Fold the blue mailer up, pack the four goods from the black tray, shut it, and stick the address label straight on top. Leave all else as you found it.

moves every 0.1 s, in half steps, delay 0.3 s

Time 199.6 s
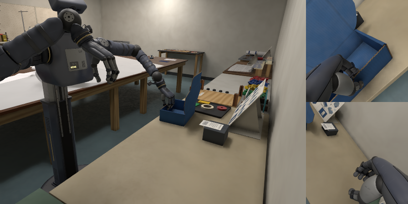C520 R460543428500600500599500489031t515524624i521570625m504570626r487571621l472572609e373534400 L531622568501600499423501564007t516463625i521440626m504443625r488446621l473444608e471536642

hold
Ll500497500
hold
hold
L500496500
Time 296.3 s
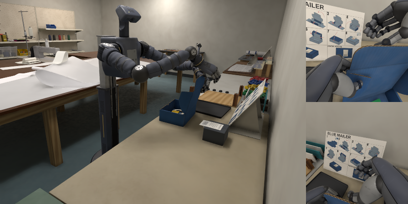C520 R591564552527582550588500453044t516519624i521578626m504578625r488578622l472580609e487555509 L584587566457566438413486547002t515461623i524444624m505444625r488444620l473444609e556568682

R450522526 Lt500464481i496510495
R453532527t500491500
R458544524 Lt503463480i499507496m501511494l503504499
R467554519t499486501
R482560513t498484502 Li501505498r501505498
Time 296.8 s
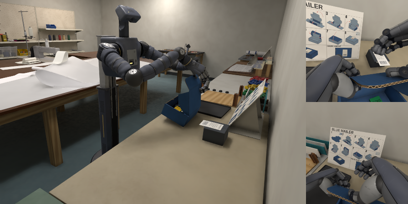C520 R577567559528582550588499452039t516524623i521578626m504578625r488578621l472580609e479560505 L583588565457566439413486547003t511464624i520448622m504445625r488442621l471443610e556568682

R493560508t496481502e484522500 Lt504463481
R500552504t495478502
R506538499t493481501
R505526497t491487500 Lt508464481
R503518498t489493500 Lr500504498
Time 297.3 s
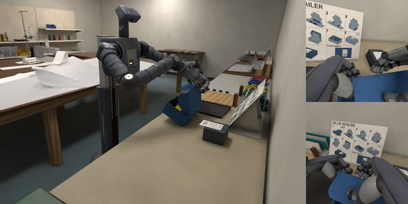C520 R573578561528581551588500453048t520515624i521578626m504578625r488578622l472580609e475565504 L584589566456565438413487548002t509463623i521448622m504445625r488442620l472443610e556569682

Rt489499499 Lt509464481
Rt492500499i500497499m500498499 Lt509464481
Rt497524498i500488498m500493499 Lt510464481l501502499
Rt500543492i500478495m500489497r500495499l500494500
Rt501550488i499475494m500487497r500494499 Lt510464481
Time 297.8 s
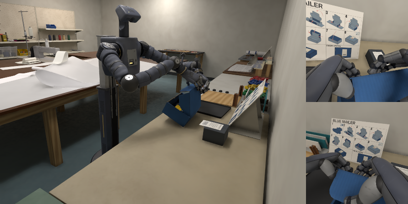C520 R574580561527582551588501453058t518504625i521577625m504578625r488578622l472580609e475566505 L584589566456565438413487548002t509463623i521448623m504445624r488443620l473444609e556569682

Ri499476494m500486497l500495500 Li499505498
Rt497525491i499475494m500484497r500496500l500489500 Lt511464481l500501500
R499512498t494509498i500480496m501486498l500489500
R496504500t492498501i500486497m501490498r500499500l500499500 Lt511463480i500504498
R493492504t491492502i500491498m501493498r500499500l501498499 Lt512463480i500503499l500502499
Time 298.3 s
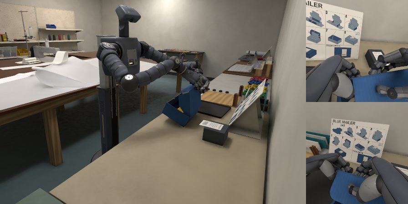C520 R574580561527581551588500453021t524536620i521571625m504573625r488574621l472574609e475566505 L583589566456564438413487548002t509464623i521448622m504445624r488443620l473444609e556569682

R495478503t491490502i500493498m500495498l501498499
R498468501t491488503i500494499m500496499r500500501l500499500
R506462499t494489502i500497499
R515458494t497492501 Lt511463480
R517468493t498497501i500498500m500493499l500499500 Lt511463479
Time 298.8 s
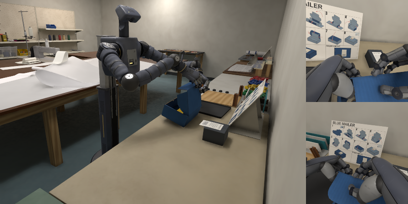C520 R573575561527582551588500453025t518527623i521564625m504571626r488572621l472569609e476564504 L583587565456565438413487548003t511464624i521448623m504445625r488441620l472445609e556568682

R517478493t498498501i500510501m500506500r500501500l500507500 Lt509465481i499508496m501513493r500505498
R511488496t498493501i500515501m500513500r500506500l500512500 Lt509467482i499510496
Rt499492500m500512500
Rt499491500
Rt499493500
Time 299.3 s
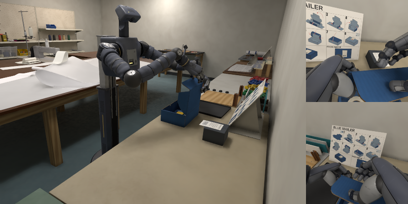C520 R576567559527582551588500453032t515522624i521568625m504569625r488573622l472573610e479560505 L584587565457566438413487547002t513460622i521444624m506443625r488441620l472446608e556568681

Rt499494500 Lt506474488i500508497m499510495
Lt502491497i500503499m499504499r500502499
Lt500501500i500499500m500499500r500499500l500499500
Lt500502500i499497500m501498500r500498500l500498500
Rt500499501 Lt500502499i500496500m501496499r500496500l500496500
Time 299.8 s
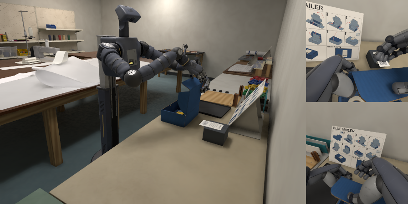C520 R576567559527582550588500453048t515514624i521578625m504578625r488578622l472581609e479559505 L584587565457566438413487547002t514461623i521445624m506443625r488441620l472446608e556568682

Lt500502499i500495500m501496500r500495500l500495500
Rt500501501 Lt500513500i500487501m500489500r500488501l499484501
Rt500502500 Lt501522501i500481502m498484501r500487501l498482501
Lt501522500i500486501m498488500r500488501l500485501
Rt500502499 Lt502516500m498492500l501490500
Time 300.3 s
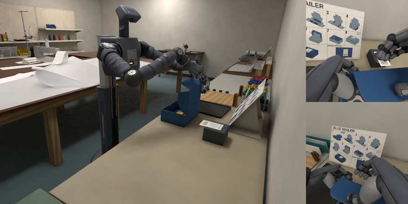C520 R576567559527582551588500453050t515513625i521578625m504578625r488578622l472581609e479559505 L584588565457566439413486546014t514467623i521439624m507438625r488436620l472441608e556568682

Lt502509500
Rt500501500 Lt502503500i500499500m499498500
Lt501499500
Lt501496500
Lt501495501
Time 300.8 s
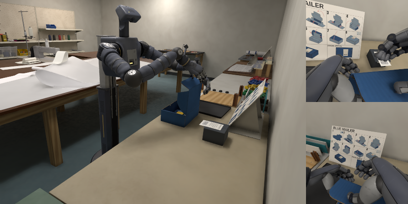C520 R577567559527582550588500453047t515516624i521578625m504578625r488578622l472581609e479559505 L584588565457566439413486546057t515494624i521423625m505422625r488422622l472420609e556568682

Rt499500500 Lt501494501
Lt501493501
Lt500493500
Lt500493500
Lt500494500
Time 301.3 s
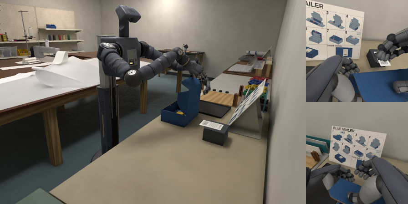C520 R576567559527582550588500453046t515516625i521578625m504578625r488578622l472581609e479559505 L584588565457566439413486547053t516490624i521422625m504422625r488422622l472420609e556568681

L500500500499500498500t500494500
L501496502495504491500
L500490504491508484500
L501490513491508484500
L501492525493506488500
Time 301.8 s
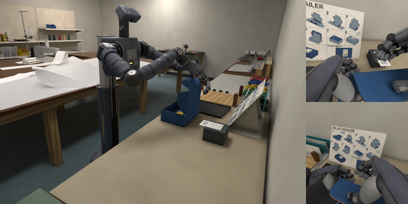C520 R576567559527582551588500453046t515516625i521578625m504578625r488578622l472581609e479559505 L584588565458566438413489548047t516484625i521422625m504422625r488422622l472420609e556568682

Rt499499499 L501496534496504493500t500498499
L502498540t500499499
L510500545t500501500
Rt499499500 L522498550t500503500
L535488554
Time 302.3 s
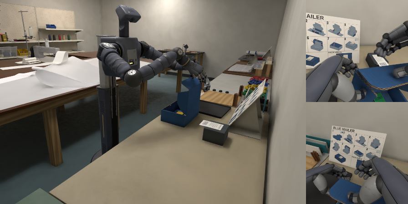C520 R577567559527582551588500453047t515516624i521578625m504578625r488578622l472581609e479559505 L585586572461567437415500552044t515481624i521422625m504422625r488422622l472420609e554568690

L543478551t500502500
L541470539
Rt500500501 L533474525
L519484512
Rt500501501
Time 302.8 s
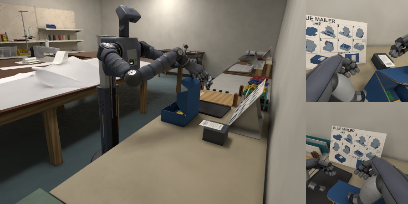C520 R577567560527582550588500453048t514515624i521578625m504578625r488578622l472581609e479559505 L594582585461567437415500552047t515484624i521422625m504422625r488422622l472420609e553565698

hold
Rt501501500
hold
hold
hold
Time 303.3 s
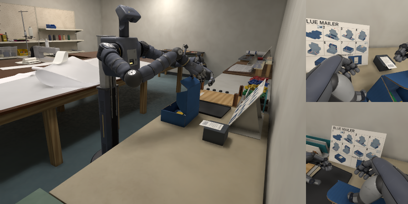C520 R577567559527582550588500453047t514516625i521578625m504578625r488578622l472581609e479559505 L596580587461567437415500552047t515484624i521422625m504422625r488422622l472420609e553564698

hold
hold
L495512503490500506500
L493524504479500512500
L491530505472500516500
L490532503469500518500
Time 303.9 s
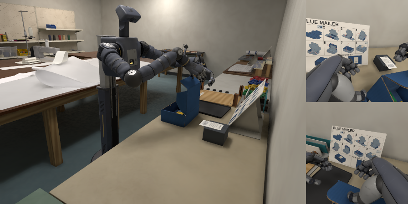C520 R577567559527582550588500453046t515517625i521578625m504578625r488578622l472581609e479559505 L596580587461566436415500552047t515484624i521422625m504422625r488422622l472420609e553564698

L487536498468500521500
L484536493468500521500e469558490
L479536484467500519500e466562480
L476534474469500518500
L470524460477500513500
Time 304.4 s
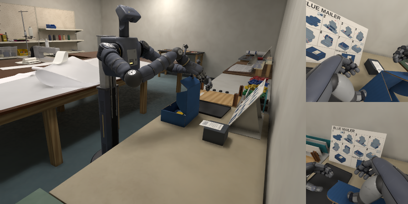C520 R577567559527582550588500453046t515517625i521578625m504578625r488578622l472581609e479560505 L592589586451537421415500553047t515484624i521422625m504422625r488422622l472420609e545578699

L467514447488500507500
L472504451
L480502465
L490500483500500500500
hold
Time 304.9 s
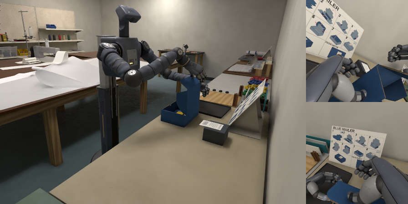C520 R577567559527582550588500453046t516517625i521578625m504578625r488578622l472581609e479560505 L585594577448517416415500553047t515484624i521422625m504422625r488422622l472420609e539589692

L499500498
hold
Lt500496500i500504500m500504500r500504500l500503500
L501498495t500495500m500505500r500505500l500504500
L503498489i500505500m500505500r500505500l500504500
L503498482t500496500i500504500m500505500r500505500l500504500
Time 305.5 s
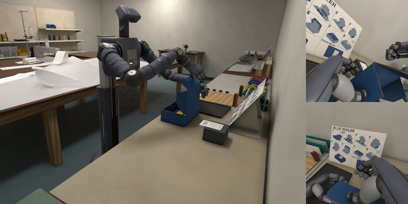C520 R577567559527582550588500453046t516517625i521578625m504578625r488578622l472581609e479560505 L583594573448517416415500553047t515484624i521422625m504422625r488422622l472420609e539590690

L504498479t500496500i500504500m500505500r500505500l500504500
Rt499499500 L505498481t500501500i500504500m500505500r500505500l500505500
L503498482i500504500m500505500r500505500l500505500
Rt499498499 L502498480i500504500m500505500r500505500l500505500
L501498481i500504500m500505500r500505500l500505500
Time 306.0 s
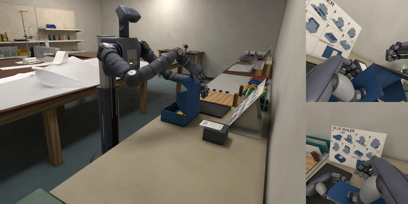C520 R577567559527582550588500453045t516517625i521578625m504578625r488578622l472581609e479560505 L584593570448517416415500553035t515480624i521430625m504431625r488430622l472427609e540590686

L500498484i500504500m500505500r500505500l500506500
Rt500498500 L498500488i500504500m500505500r500505500l501506500
L497500490i500505500m500505500r500505500l501506500
L499500494i500505500m500505500r500505500l500506500
Rt500499501 Li500505500m500505500r500501500l500506500
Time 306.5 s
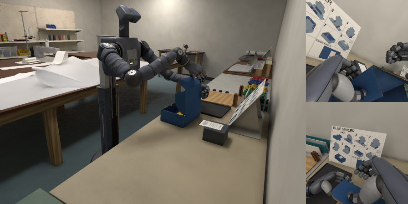C520 R577567559527582550588500453046t515516624i521578625m504578625r488578622l472581609e479560505 L585593565448517416415500553031t514482624i521436625m504438625r488438622l472434609e541590683

Li500505500m500505500l500506500
Li500505500m500501500
Li500505500r500499500l500500499
Lt501494500i500504500m500502499r500501500l500500499
Rt500501500 Lt501487499i500503499m500504499r500502499l500501500
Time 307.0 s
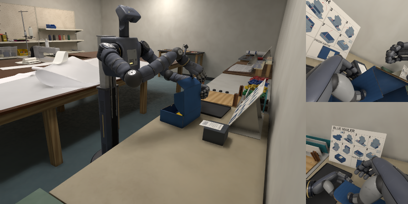C520 R577567559527582550588500453048t515515625i521578625m504578625r488578622l472581609e479560505 L584593564448517416415500553025t514483624i521443625m504445626r488442622l472444610e542590681

Li500502498m500504498l501500500
Lt501487498i500505498m500507498l501501500
Lt501489498i500506498m500507498l500501500
Lt501490498i499507498m500507498l500501500
Lt501489498i499507498m500507498l500501500
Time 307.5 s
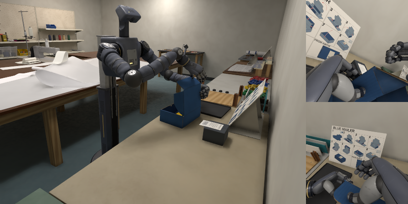C520 R577567559527582550588500453047t515515625i521578625m504578625r488578622l472581609e479560505 L584593564448517416415500553015t515477624i521448625m504446626r488443621l472445609e542590681

Lt500489498i499507498m501508497
Lt500488497i500507497m501508497
Lt500487497i500507497m501507497
Lt500486496i499507497m500507497r500501500
R493498500500508500500 Lt500484496m500507497
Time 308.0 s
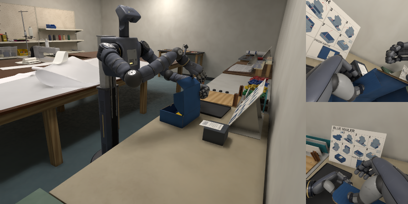C520 R577567559527582550588500453047t515516625i521578625m504578625r488578622l472581609e479560505 L584593564448517416415500553003t515470624i520454624m504452625r488443621l473446609e542590681

R486496499497518499500 Lt501483495i499508497
R476500502492520498500 L499500498t501481494i500509496m501508496r500501500
R472504507487518498500 Lt501480493i500511495m502509495
R474516510485512497500e500498500 Lt501478493r500501500l500501500
R481530511482506497500e497504499 Lt501477492r500502499
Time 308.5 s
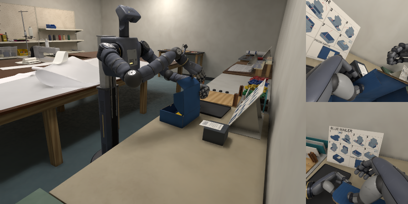C520 R575567559530582548585499447047t515516625i521578625m504578625r488578622l472581609e479560505 L584593564448517416415500553002t515470624i520454624m503452626r488444621l473447609e542590682

R489540504480502498500e497510502 Lt502476491i501511494
R496546500480502498500t498498500e498514504 Lt503474490i501512494m499509495l500501500
R500540496483502498500 L502500499t503473490
R501532495487500498500 Lm499510494
R503520494t496498499 Lt503472489m500511494l501502499
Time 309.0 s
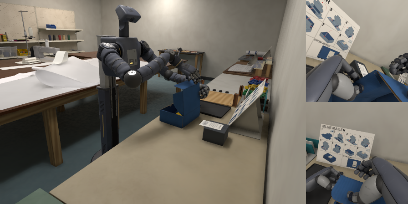C520 R570572561537587532579488440046t517517625i521578625m504578625r488578622l472581609e479561505 L584593564448517416415500553001t514470624i519455624m506453625r488446620l472447609e541590681

R502512496497500499500t495498499 Lt503470488
hold
Rt495499500 Lt504468487i497513494m503512493r500501500l500500501
Rt496501500i500498500m500499500r500498500l500499500 Lt505467486i497513493
R501508497t498510500i500490500m500490500r500490500l500491500
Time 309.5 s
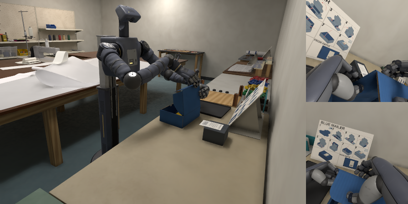C520 R570578560539589524578481441048t517515624i521578625m504578625r488578622l472581609e478563506 L584593564448517416415500553000t513470624i522456623m502453626r488446620l473449609e542590681

R502512496t499512500i500489500m500489500r500489500l500489500 Lt505466485i497515492m501513492r500501500l500502499
R502516496i500499500m500495500r500494500l500491500 Lt505465484m501514491
R502520496t500506499i500497499m500501499r500498499l500497500
R504522495t500515496i500492497m500499498r500496499l500499500 Lt506463482i497516491r501502499
R504522495t501524493i499486497m500495498
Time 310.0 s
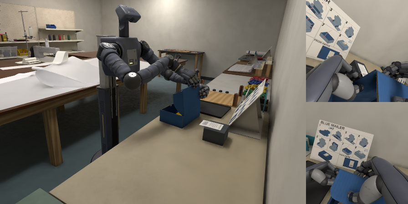C520 R570579560539589524578481441038t516519624i521572626m504571626r488571622l472573609e478563506 L584593564448517416415500553000t514469624i521455624m505453626r488447620l473449609e542590681

R504522495t501523493i499487497r500496499 Lt506461481i497517491m502515491
R507524496t500520494i499484496m500491499r500495499l500498500
R507522496t499514496i499483496m500491499r500494499 Lt507460480i497518490m502515490l500502499
R507518496m500492498r500495499l500498500
Ri500487497m501493499r500496499l500498500
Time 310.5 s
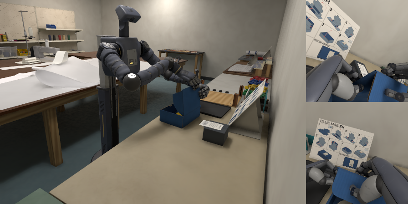C520 R571582559540589523578480441017t518535621i521567624m504568624r488568621l472569609e477565506 L584593564448517416415501553000t513469624i521456624m504453626r488448620l472449609e541590681

Rt499507498i500491498m500496500r500499500 Li498516491
Rt499501500i500494499m500498500r500501501l500498500
Rt498498501i500496499m500499500
Rt498495502i500497500m500500501
Rt498494502i500498500l500499500
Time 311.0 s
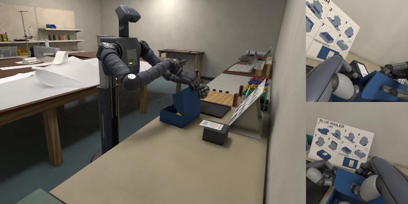C520 R572583558540589523578480441010t517537621i521562624m504562624r488563621l473567610e477565506 L584593564448517416415501553000t513469624i520456623m504453625r488448620l472449609e541590681

Rt498495501i500499500
Rm500500499
Rt499498500r500501500l500499500
R500510500i500498500
Rt499499500
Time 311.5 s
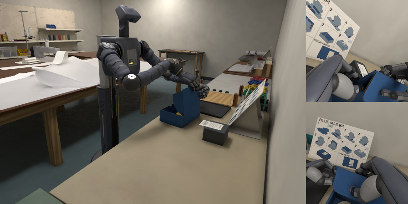C520 R572584558540589523578480441020t516529624i521564625m504564625r488564621l473565610e477566506 L584593564448517416415501553000t513469624i520456624m504453625r488448620l472449609e541590681

Rm500500501
Ri500498499
Rt499499500 Lt508462482i498514492m502514491l501502499
R500502500506500506500i500499499m500500499 Lt503482495i499507497m501507497r500501500l500501500
R500496500512500514500t499500500i500500501m500500499l500501500 Lt500501500i499500500m500499500r500499500l500499500
